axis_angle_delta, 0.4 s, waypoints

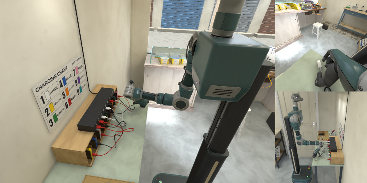R 352 -331 29, 18 -39 -90, -97 -24 -8, 25, tips 16 19 106, 16 74 108, 7 44 74, -10 40 66, -22 39 59. Base. Camera 286 590 731, 8 -84 -54, -99 -12 3

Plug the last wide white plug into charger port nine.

position: -0.1 0.4 -0.9; rotation: 0.03 -0.05 -1.00 2.5; gripper: 2.5; thumb: 0.0 0.0 0.0; index: 0.0 0.1 0.0; middle: 0.0 0.0 0.0; ring: 0.0 0.0 0.0; little: 0.0 0.0 0.0
base: 0.0 0.0 0.0
